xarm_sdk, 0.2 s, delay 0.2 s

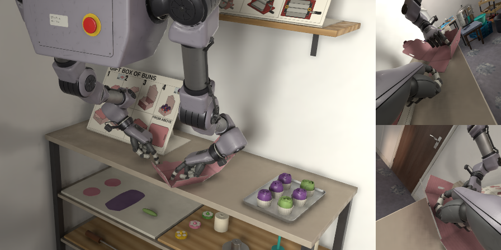R 414 -67 -3, -4 17 -98, -17 97 18, 0, tips 33 78 94, 27 111 121, 5 40 64, -11 38 58, -27 36 55. L 479 165 1, 2 -10 -99, -17 98 -11, 0, tips 33 -78 95, 27 -111 121, 5 -40 63, -11 -38 58, -27 -36 55. Base. Camera -873 -655 764, 84 40 -36, 44 -90 4
right.set_servo_cartesian([414.2, -66.8, -2.9, 169.8, -0.3, -170.0])
right.set_gripper_position(0)
right.move_thumb(32.8, 77.8, 94.1)
right.move_index(26.5, 110.9, 121.1)
right.move_middle(5.0, 40.2, 63.9)
right.move_ring(-11.3, 37.7, 58.3)
right.move_little(-26.8, 36.1, 54.6)
left.set_servo_cartesian([479.1, 165.0, 1.1, -173.9, -0.1, -170.2])
left.set_gripper_position(0)
left.move_thumb(32.7, -77.8, 94.9)
left.move_index(26.5, -110.7, 121.1)
left.move_middle(5.0, -40.3, 63.5)
left.move_ring(-11.3, -37.9, 58.4)
left.move_little(-26.8, -36.1, 54.6)
base.move(0.0, 0.0, 0.0)

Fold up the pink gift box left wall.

right.set_servo_cartesian([413.6, -67.3, -7.4, 170.0, -0.2, -170.1])
right.move_thumb(33.1, 78.5, 94.1)
right.move_index(26.7, 108.8, 121.2)
right.move_middle(5.0, 40.2, 63.8)
right.move_ring(-11.0, 37.7, 58.2)
right.move_little(-26.4, 35.7, 55.4)
left.set_servo_cartesian([473.2, 155.6, 1.4, -173.9, 0.0, -170.2])
left.move_thumb(33.0, -78.2, 95.7)
left.move_index(26.2, -109.8, 121.0)
left.move_middle(5.0, -40.3, 63.4)
left.move_ring(-11.1, -38.0, 58.3)
left.move_little(-26.6, -36.3, 55.0)
base.move(0.1, 0.0, 0.0)
